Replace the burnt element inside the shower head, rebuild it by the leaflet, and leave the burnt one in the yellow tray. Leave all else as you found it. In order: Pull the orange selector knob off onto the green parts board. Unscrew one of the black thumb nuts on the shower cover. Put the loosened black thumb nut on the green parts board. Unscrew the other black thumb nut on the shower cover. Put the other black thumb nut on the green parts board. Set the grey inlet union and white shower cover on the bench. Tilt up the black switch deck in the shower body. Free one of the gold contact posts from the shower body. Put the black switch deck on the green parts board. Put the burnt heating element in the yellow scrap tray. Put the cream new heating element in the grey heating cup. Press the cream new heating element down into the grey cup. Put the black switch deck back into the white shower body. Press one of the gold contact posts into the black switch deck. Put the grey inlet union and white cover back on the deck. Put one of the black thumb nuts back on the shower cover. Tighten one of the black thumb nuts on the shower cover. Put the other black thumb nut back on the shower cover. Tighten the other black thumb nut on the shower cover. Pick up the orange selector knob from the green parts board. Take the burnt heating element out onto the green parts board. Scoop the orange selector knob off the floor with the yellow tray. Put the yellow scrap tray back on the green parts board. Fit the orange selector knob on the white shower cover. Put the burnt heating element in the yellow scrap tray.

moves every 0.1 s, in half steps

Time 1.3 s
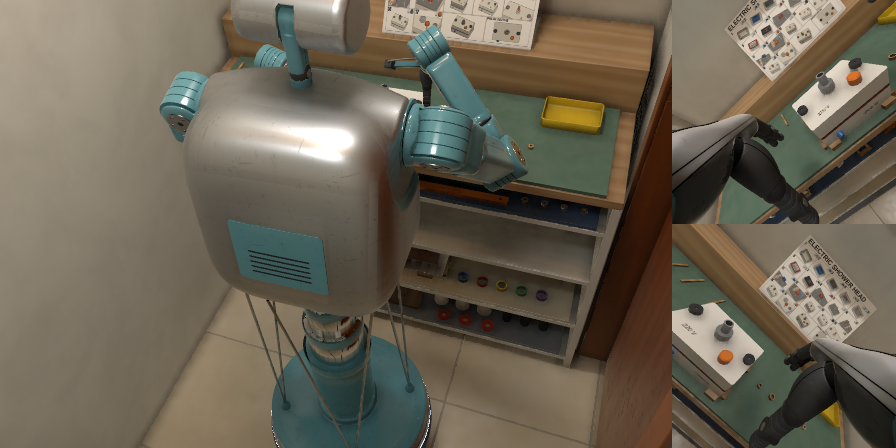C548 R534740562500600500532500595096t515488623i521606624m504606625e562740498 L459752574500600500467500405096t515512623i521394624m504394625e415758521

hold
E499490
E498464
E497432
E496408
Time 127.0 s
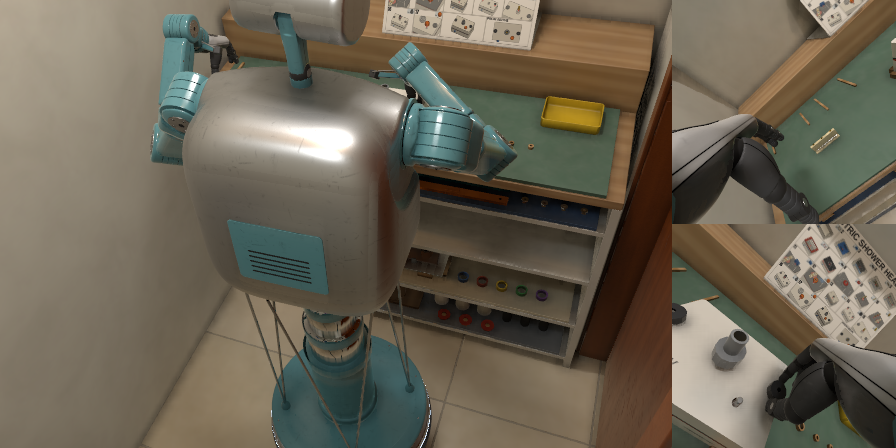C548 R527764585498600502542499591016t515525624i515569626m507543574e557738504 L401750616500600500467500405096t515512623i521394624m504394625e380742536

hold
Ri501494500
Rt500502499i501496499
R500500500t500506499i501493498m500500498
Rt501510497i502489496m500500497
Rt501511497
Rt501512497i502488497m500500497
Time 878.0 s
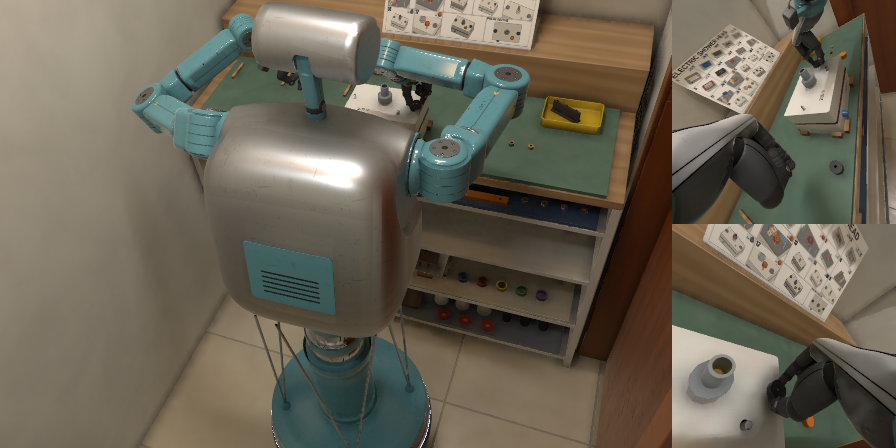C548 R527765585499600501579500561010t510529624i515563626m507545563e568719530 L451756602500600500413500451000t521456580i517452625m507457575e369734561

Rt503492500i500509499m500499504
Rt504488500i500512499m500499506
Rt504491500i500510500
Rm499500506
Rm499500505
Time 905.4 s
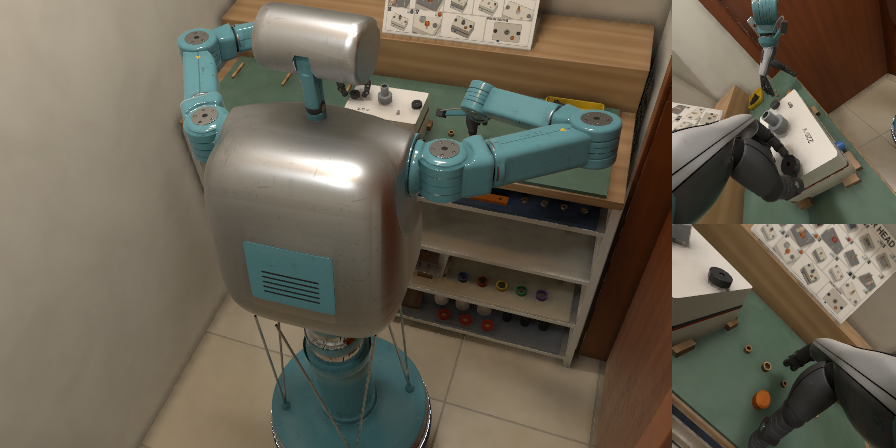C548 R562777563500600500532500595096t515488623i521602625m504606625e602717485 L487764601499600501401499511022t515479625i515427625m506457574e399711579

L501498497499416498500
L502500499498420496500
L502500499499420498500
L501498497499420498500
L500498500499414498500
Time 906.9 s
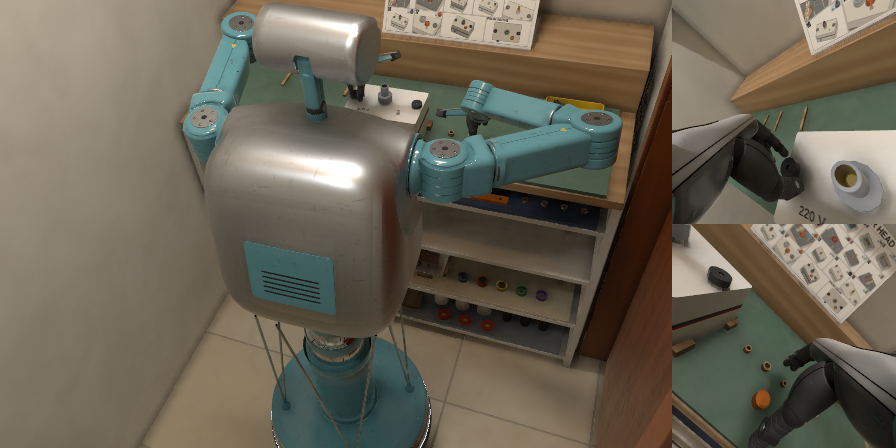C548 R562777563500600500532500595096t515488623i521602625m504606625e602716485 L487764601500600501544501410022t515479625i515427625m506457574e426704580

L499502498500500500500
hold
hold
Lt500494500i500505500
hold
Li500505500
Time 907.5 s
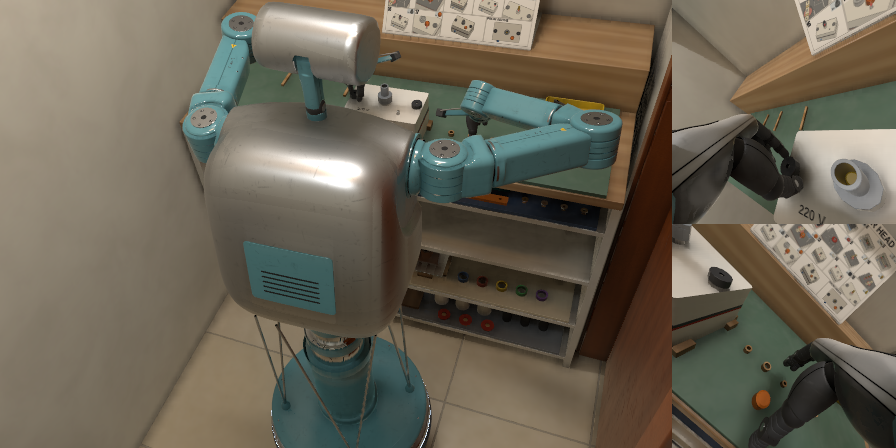C548 R562777563500600500532500595096t515488623i521602625m504606625e602716485 L487764601500600501544501410017t515475625i515430625m506457574e426704580

Lt500495500i500505500
Lt500495500i500505500
Lt500500499i500505500
Lt500496499i500504499
Lt501491497i501508497m500500498
Lt501487497i502511497m500500497
Li502511497
Lm500500497
Lm500500497
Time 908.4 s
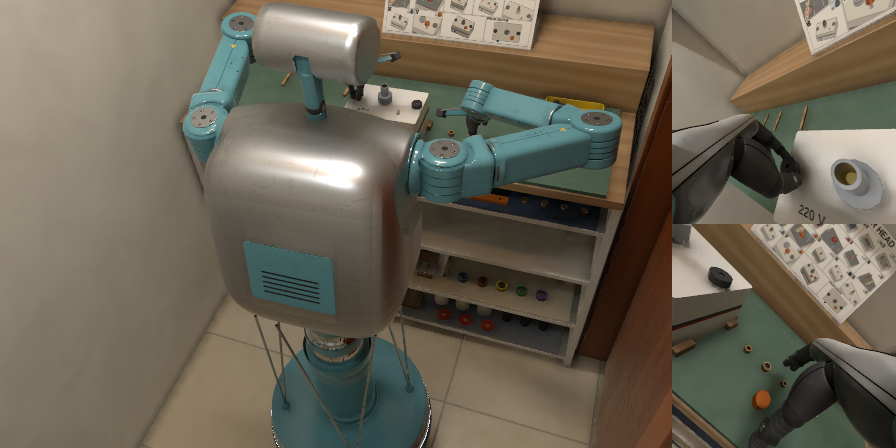C548 R562777563500600500532500595096t515488623i521602625m504606625e602716485 L487764601500600501544501410011t515472624i516434625m507457571e426704580

Lm500500497
L500500500500506500500
L500500500500540500500m500500497
L500502500500576500500
L498502501500596500500e413490503
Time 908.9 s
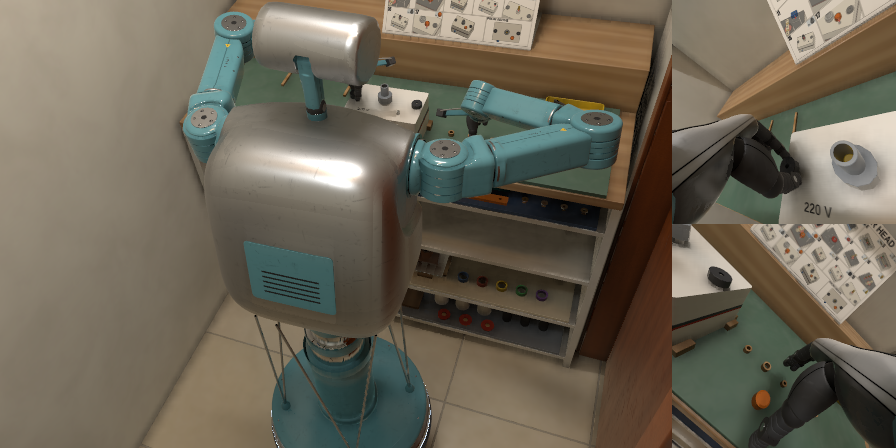C548 R562777563500600500532500595096t515488623i521602625m504606625e602716485 L487764601500600501519501402011t516472624i516434625m507456566e419703580

L498500501500600500500m500500497
L498500501500602500500
L498500501500602500500e417502488
L498502501500600500500m500499499
L498502501500596500500
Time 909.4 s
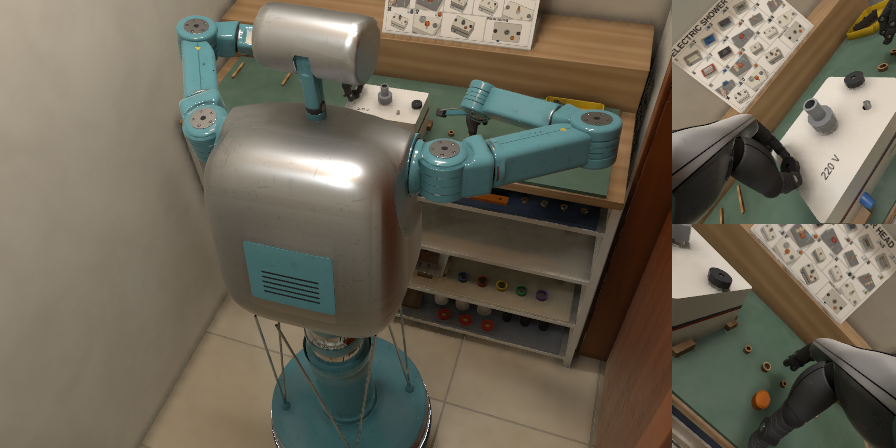C548 R562777563500600500532500595096t515488623i521602625m504606625e602716485 L487764600500600501435500424011t516472624i516434625m507456563e399703578

L499502503499588498500e470492492
L499500503497582499500
L501500502500578500500
L502500504500580500500e507554506
L499500503500582500500
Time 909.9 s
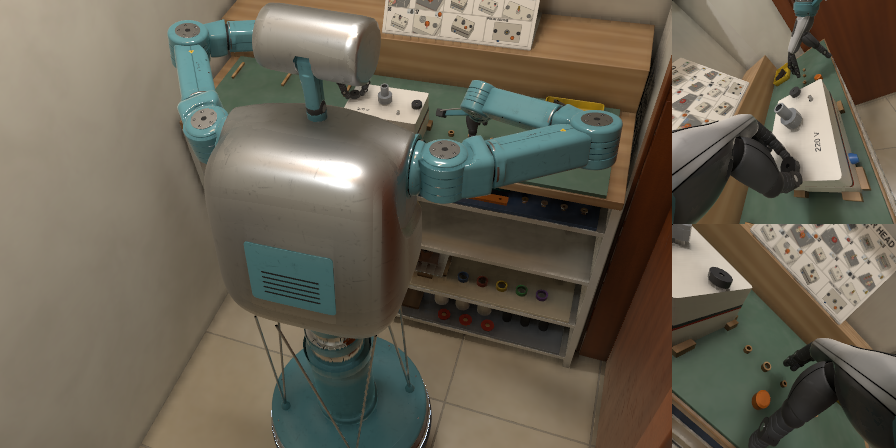C548 R562777563500600500532500595096t515488623i521602625m504606625e602717485 L487764600500600501401500488012t517472624i516435625m507456563e395706578

L501502502497588499500
L501502502498594501500t498489497
L501500502498600501500
L501500502498598501500
L502500499498570501500
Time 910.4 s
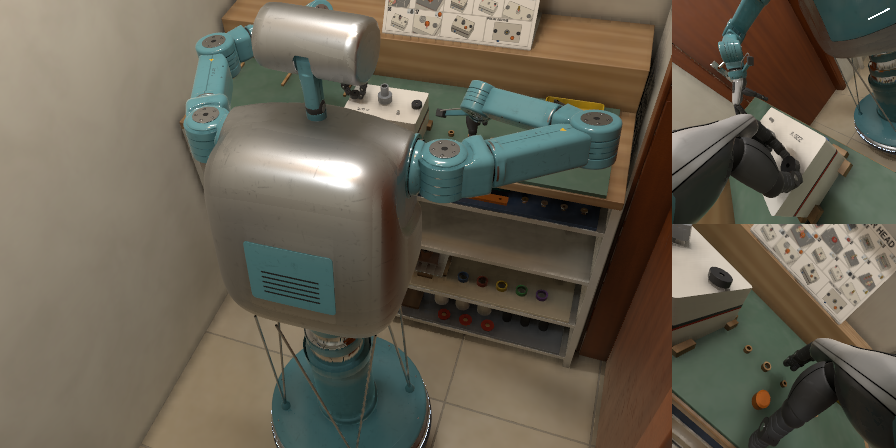C548 R562777563500600500532500595096t515488623i521602625m504606625e602716485 L487764600500600501424500566011t517471624i516434625m507456563e412716581

L502500499500532500500
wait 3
Lt498493498i501507498
Lt500499500i500501500
Lt500501500i500499500
Lt500501500i500498500
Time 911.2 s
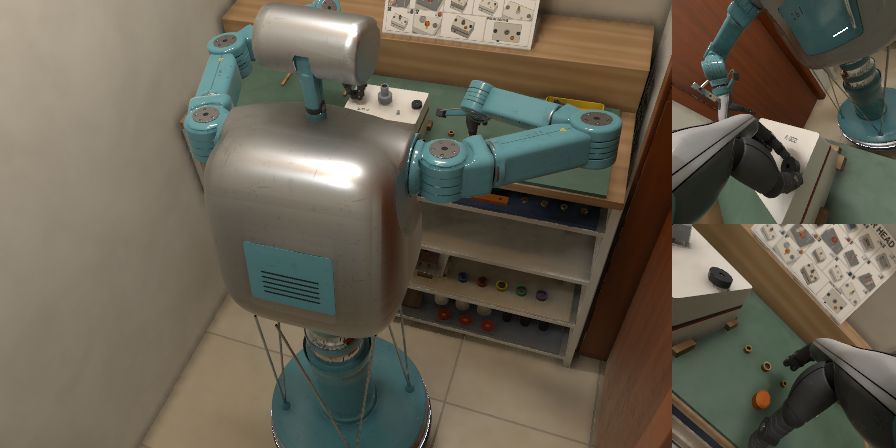C548 R562777563500600500532500595096t515488623i521602625m504606625e602716485 L487764600500600501434500575014t518473625i516433626m507456563e416716581

Lt499502500i500498500
Lt499502500i500497500
Lt499506500i500495500m500501503
Lt499506500m500500506
Lt499504500m500500506
Lt499501500m500500506
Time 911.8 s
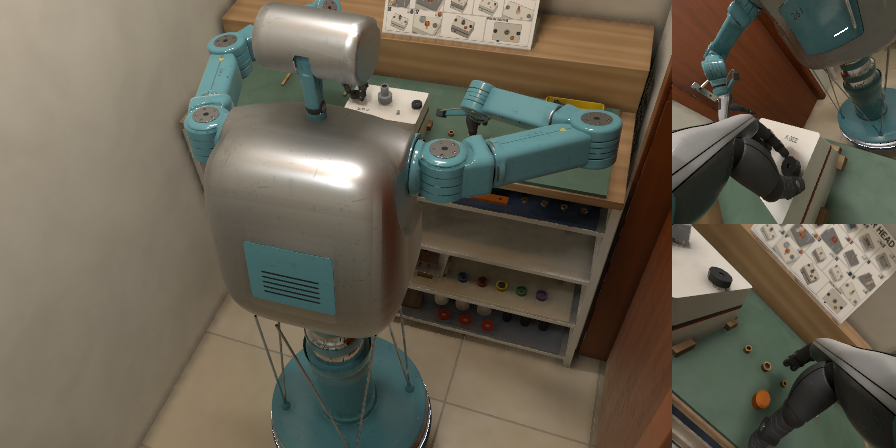C548 R562777563500600500532500595096t515488623i521602625m504606625e602716485 L487764600500600501434500575023t516479625i516428625m507456568e416716581

L500502500500484500500t499500500m500500505
L501502502500448500500i499500500m500501505e445494500
L498502501500416500500
L498498501499402498500
L500496500499402498500e423470487
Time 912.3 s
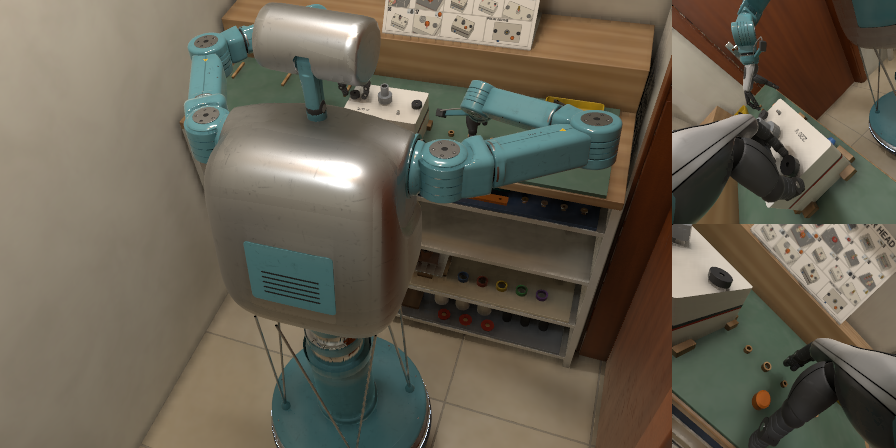C548 R562777563500600500532500595096t515488623i521602625m504606625e602717485 L487765601499600501406499535022t516480625i515427625m507457574e402714580

L499498498499408498500
L499498498501414497500
L501498497501416497500
L501500497499418498500e496482495
L502500499499416498500
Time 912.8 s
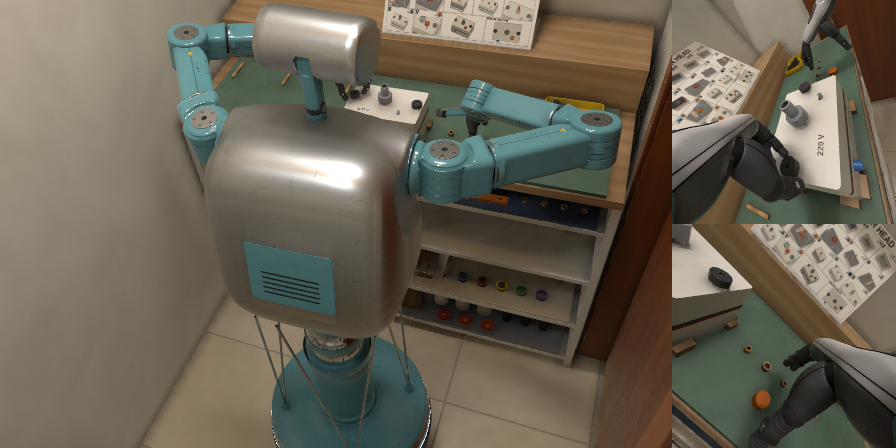C548 R562777563500600500532500595096t515488623i521602625m504606625e602717485 L487765600499600501409500459022t516480625i515427625m507457574e394706578

L501500502499408498500
L501502502499400498500
L501498502502398499500e564496514
L501498502502398499500
L499498503500398500500e588496509
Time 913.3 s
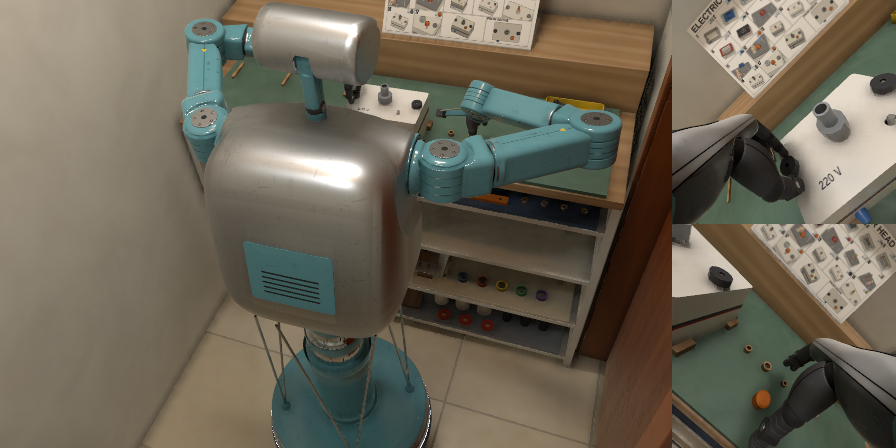C548 R562777563500600500532500595096t515488623i521602625m504606625e602717485 L487764601501600500472501404022t516480625i515427625m507457574e406706580

L501498502498398501500
L500500500499398503500
L501502497501416502500e581500493
L501502497501454502500
L500498500
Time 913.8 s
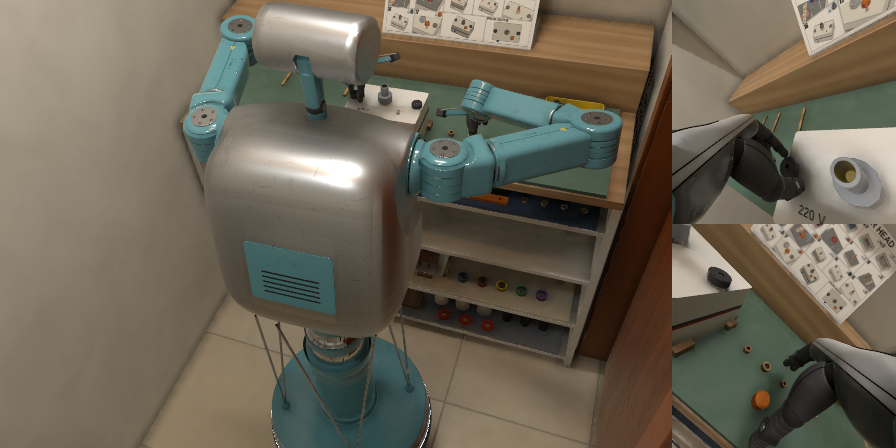C548 R562777563500600500532500595096t515488623i521602625m504606625e602716485 L487764601501600501543501410022t516480625i515427625m507457574e425706580

hold
hold
Lt499497500i500503500
Lt499494500i500505500
Li500505500
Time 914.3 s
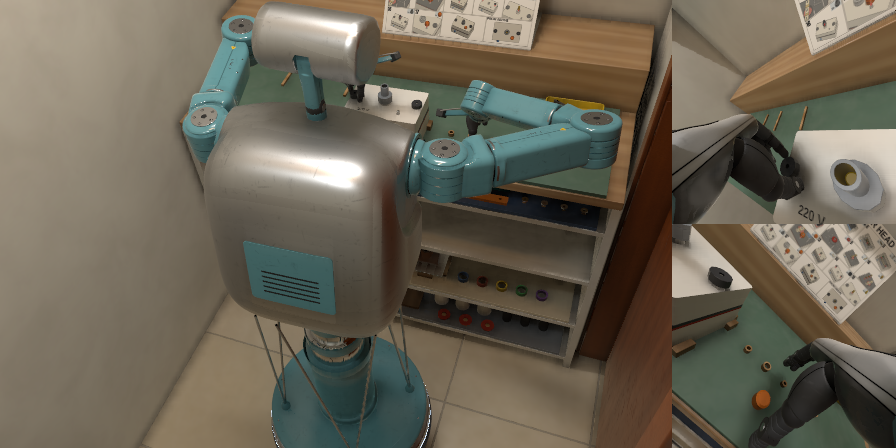C548 R562777563500600500532500595096t515488623i521602625m504606625e602716485 L487764601500600501544501410019t515477625i515429625m507457574e426706580

Lt500495500i500506500
Lt500495500i500506500
Lt500495500i500506500
Lt500498499i500503499
Lt501494498i501507498m500499499
Lt501489497i502511497m500500497
Lt501488497i502512497
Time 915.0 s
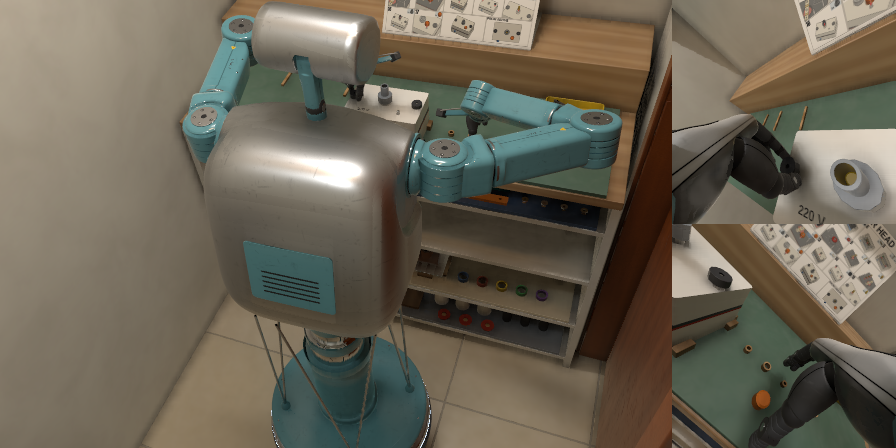C548 R562777563500600500532500595096t515488623i521602625m504606625e602716485 L487764601500600501544500410012t515472624i515435625m507457573e426706580

Lt501487497i502512497m500500497
Lm500500497
Lm500500497
Lm500500497
L500500500500518500500
L500502500500556500500t501488497m500500497
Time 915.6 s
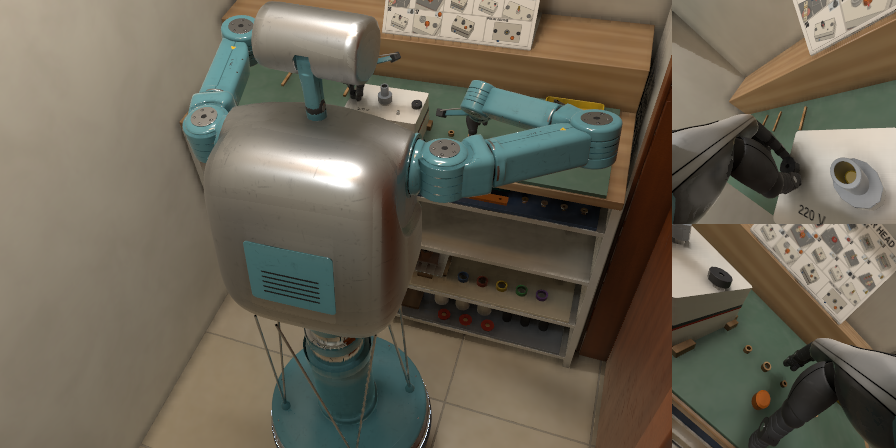C548 R562777563500600500532500595096t515488623i521602625m504606625e602716485 L487764601500600501540501408011t515472624i515435626m507456568e425706580

L500502500500586500500e425488504
L500502500500598500500m500500497
L500502500500600500500
L500502500500600500500e412500491
L500502500500602500500m500499498
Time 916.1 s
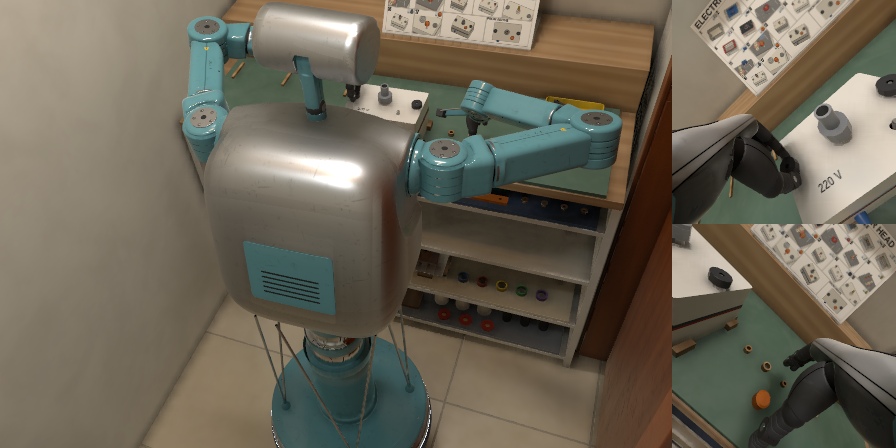C548 R562777563500600500532500595096t515488623i521602625m504606625e602716485 L487765601500600501459501409011t515472624i515435626m507456565e404704580

L499502498498602501500
L500502500497596499500e457494489
L500502500499586498500
L500502500499580498500
L500502500500580500500
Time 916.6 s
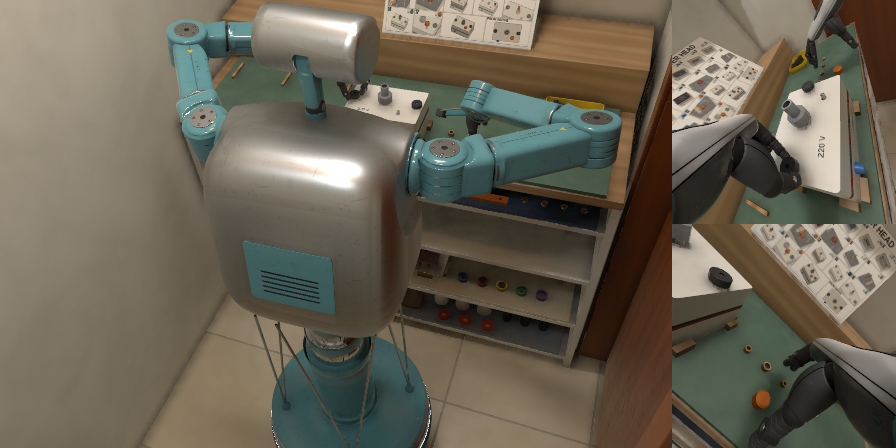C548 R562777563500600500532500595096t515488623i521602625m504606625e602716485 L487765600500600500405500468012t515472624i515435626m507455563e394704577

L501502502500580500500e515550508
L500502500500584500500
L500502500500592500500
L500502500501598502500
L500502500501602502500
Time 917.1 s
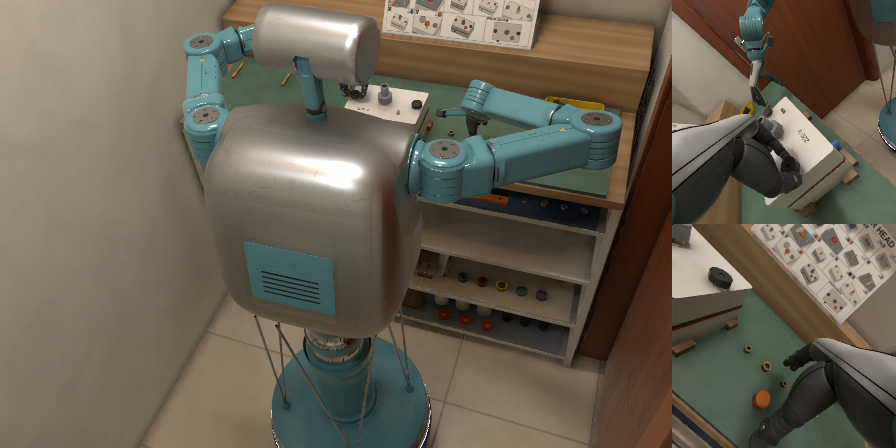C548 R562777563500600500532500595096t515488623i521602625m504606625e602717485 L487764600501600501410500543012t516472624i515435626m507455563e404715580

L502502499499588503500
L502502499498550501500
L501502497501518502500
L499502498
hold
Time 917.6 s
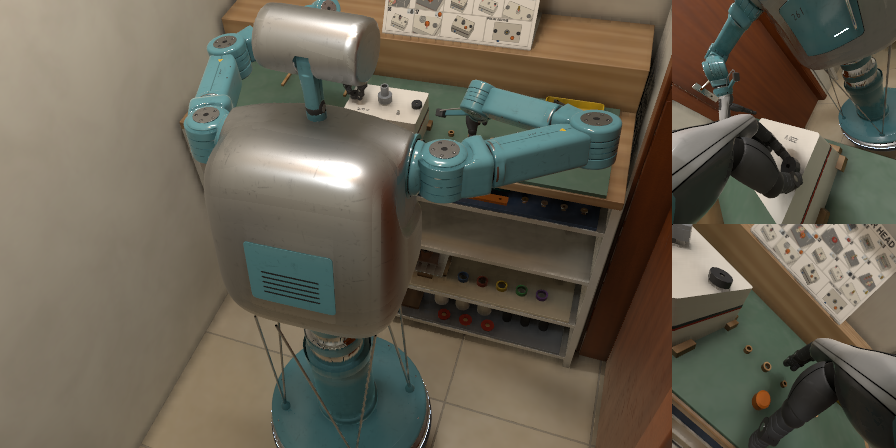C548 R562777563500600500532500595096t515488623i521602625m504606625e602717485 L487765600501600500434500575012t516472624i515436625m507455563e416717581

Lt498490497i501510497
Lt499496499i500504499
Lt500501500i500499500
hold
Lt500501500i500498500
Lt500502500i500498500
Lt500504500i500495500m500500501
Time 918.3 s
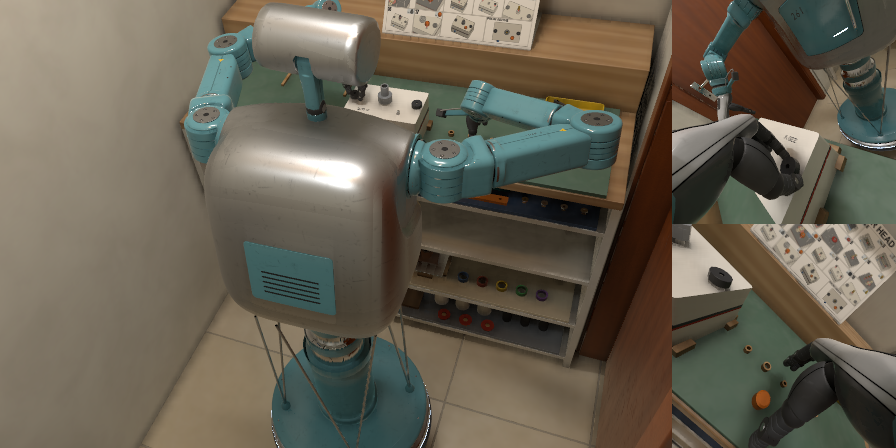C548 R562777563500600500532500595096t515488623i521602625m504606625e602717485 L487765600500600501434500575016t516475625i515433625m507455563e416717581

Lt499506500i500493500m500501505
Lt499504500i500495500m500502507
Lm499502507
L500500500500498500500m499500506
L500500500500468500500m499499505
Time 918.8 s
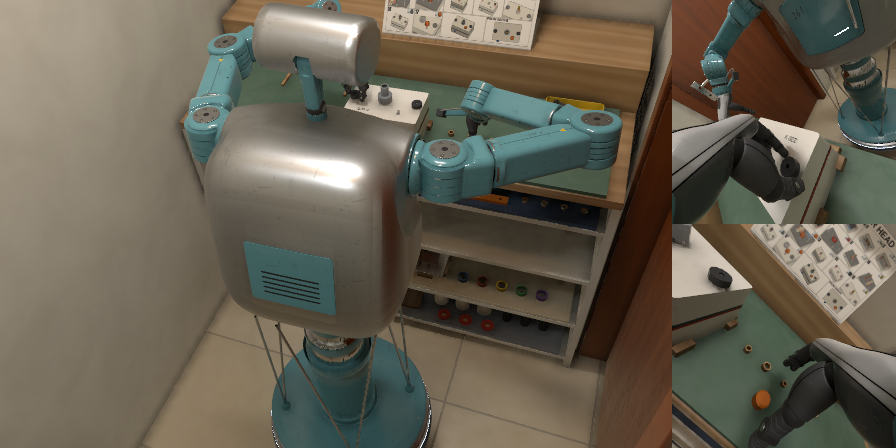C548 R562777563500600500532500595096t515488623i521602625m504606625e602717485 L487765600500600501433500574022t515480625i515427626m506457572e416717581

L500500500500428500500m500500502e427492495
L498500501500406500500m500499502
L498498501499400498500t500499500
L500500500499404498500e430470489
L501498502501410497500
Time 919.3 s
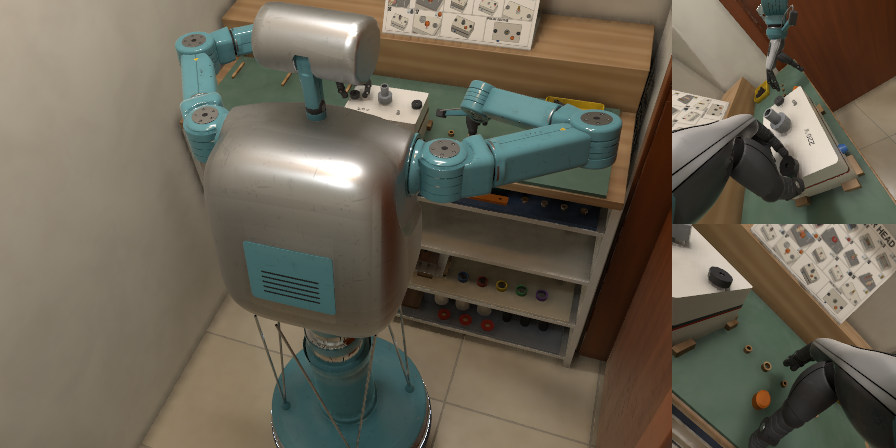C548 R562777563500600500532500595096t515488623i521602625m504606625e602716485 L487765600499600501400499502022t515479625i515427626m506456574e397712579

L500496500501416497500
L500498500499418498500
L499500498499418498500e500490500
L500500500499412498500
L499498503499404498500
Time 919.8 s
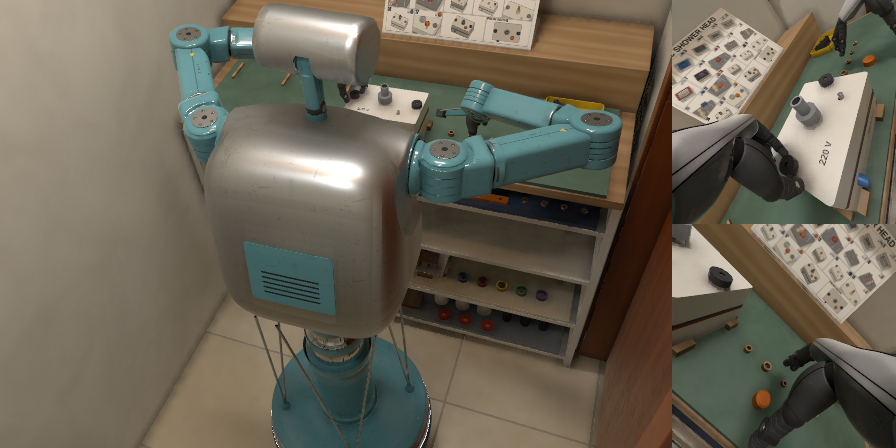C548 R562777563500600500532500595096t515488623i521602625m504606625e602717485 L487765600500600500426500432022t515479625i515427625m506456574e395707578

L501498502501398497500
L501502502502398499500e574498512
L501502502500398500500
L501502502500398500500
L502502499499398503500e597508503
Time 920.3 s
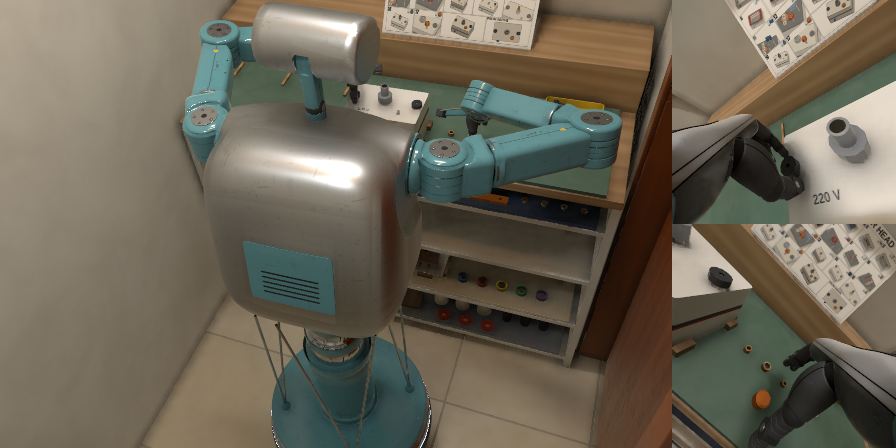C548 R562777563500600500532500595096t515488623i521602625m504606625e602716485 L487765601501600501507501400022t515479625i515427625m506456574e412708581

L501502497499402503500e595490495
L501500497499434503500
Le529486495
hold
L500500500500500500500
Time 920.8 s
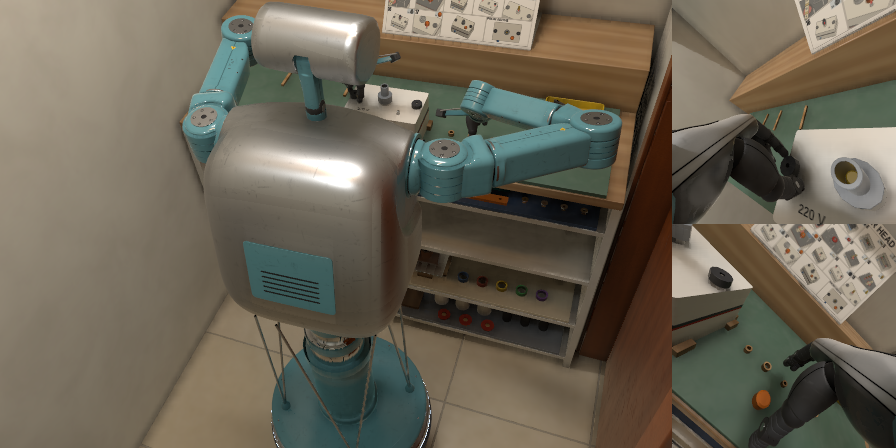C548 R562777563500600500532500595096t515488623i521602625m504606625e602716485 L487765601500600500544500410022t515479625i515427625m506456574e426706580

hold
hold
Lt500495500i500506500
hold
Lt500495500i500506500
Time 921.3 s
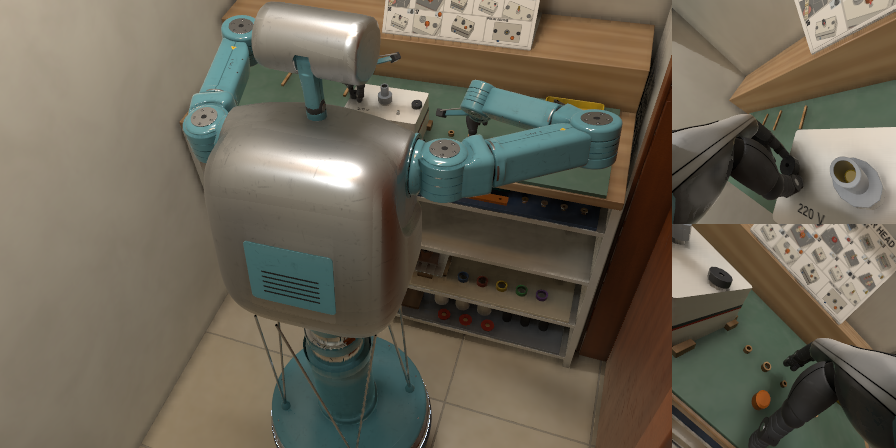C548 R562777563500600500532500595096t515488623i521602625m504606625e602716485 L487765600500600500544500410016t516475625i515432626m506456574e426706580

Lt499495500i500506500
Lt499495500i500501500
Lt500495500
Lt501497499i501506499
Lt501493498i502512497m500500497
Lt501489497i502516496
Lt501489497i502514496m500500497
L500500500t501488496m500500497
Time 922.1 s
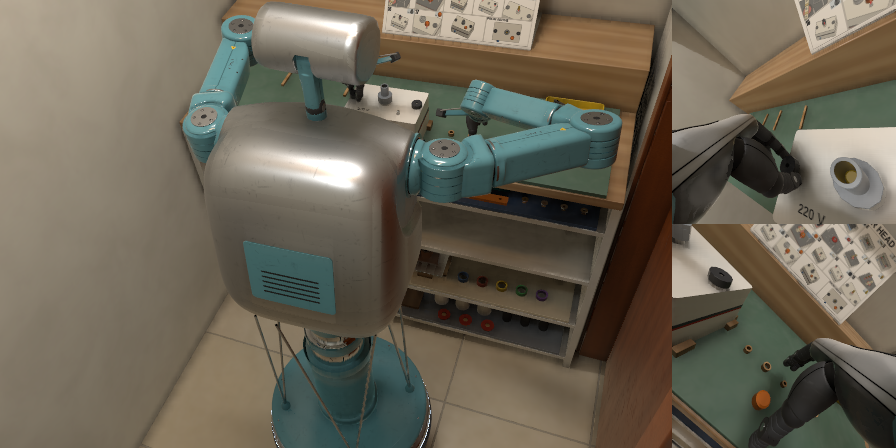C548 R562777563500600500532500595096t515488623i521602625m504606625e602716485 L487765601500600500544500410012t515472624i515434626m506456571e426706580

Lm500500497
Lt501488497m500500497
L500500500500504500500
L500500500500536500500m500500497
L500500500500574500500
L500498500500594500500e415488502
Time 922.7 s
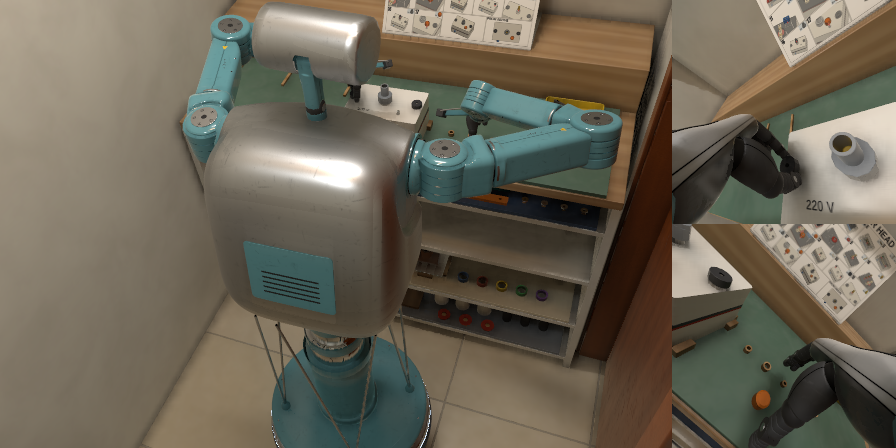C548 R562777563500600500532500595096t515488623i521602625m504606625e602716485 L487765601500600500511500401012t516472624i515435626m506456566e419705580

L500500500500600500500t501489497i501512497m500500497
L500500500500600500500t501488497i502513496
L499500498500600500500e418500490
L499500498500600500500m500499498
L499500498500600500500t500488497e446496488
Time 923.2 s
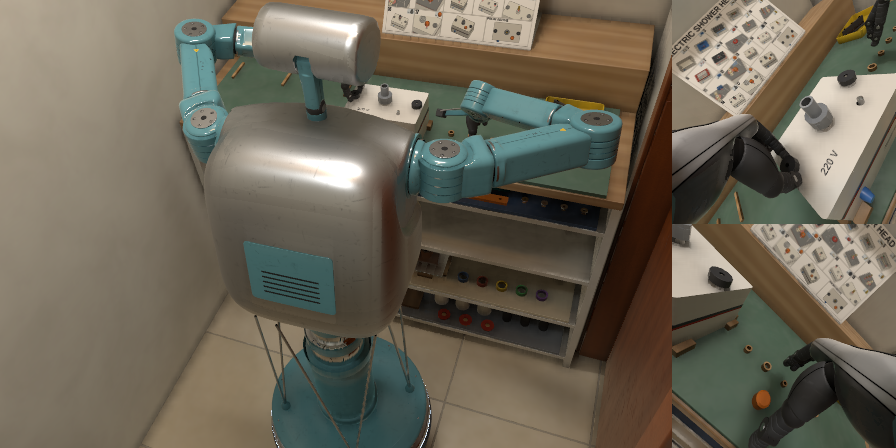C548 R562777563500600500532500595096t515488623i521602625m504606625e602717485 L487765600499600501429500429012t516472624i515434625m506455563e398704579

L499500498499594498500e466490489
L500500500499584498500
L500500500498578501500
L500500500498578501500e510542506
L500500500500582500500e521562508
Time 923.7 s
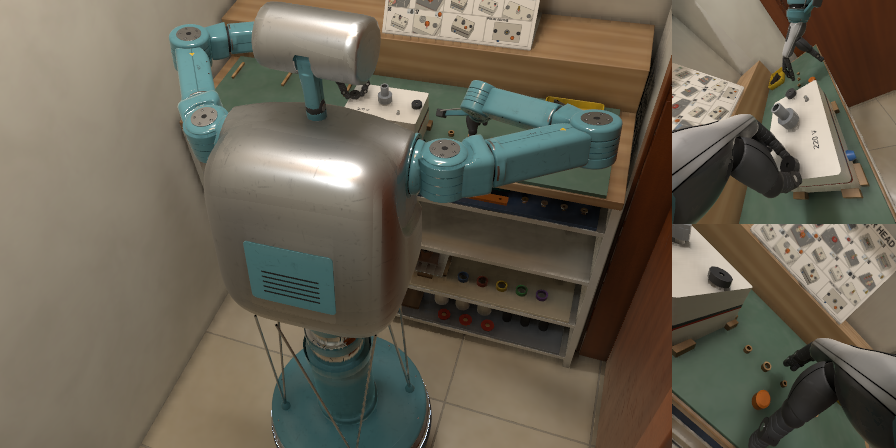C548 R562777563500600500532500595096t515488623i521602625m504606625e602716485 L487765600500600500400500495012t516471624i515434625m506455562e395707578

L500500500500588500500
L500500500500596500500
L502500499500600500500
L502500499500600500500
L501498497502570499500
